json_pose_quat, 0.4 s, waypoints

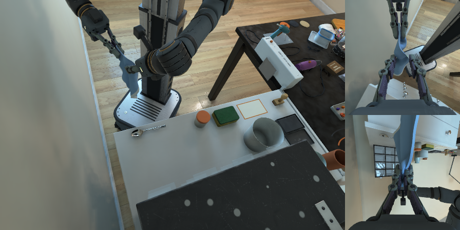R 268 11 986, 32 89 -33, -94 34 0, 5. L 291 89 980, -25 -66 -71, -94 35 0, 34. Camera 655 334 1450, -48 -10 -87, -42 90 13
{"right": {"position": [0.268, 0.011, 0.986], "rotation": [0.474, -0.469, 0.668, 0.330], "gripper": 0.005}, "left": {"position": [0.291, 0.089, 0.980], "rotation": [0.314, 0.527, -0.759, 0.217], "gripper": 0.034}}

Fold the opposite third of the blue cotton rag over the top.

{"right": {"position": [0.266, 0.010, 0.985], "rotation": [0.468, -0.470, 0.672, 0.329], "gripper": 0.006}, "left": {"position": [0.293, 0.092, 0.980], "rotation": [0.310, 0.532, -0.757, 0.219], "gripper": 0.035}}
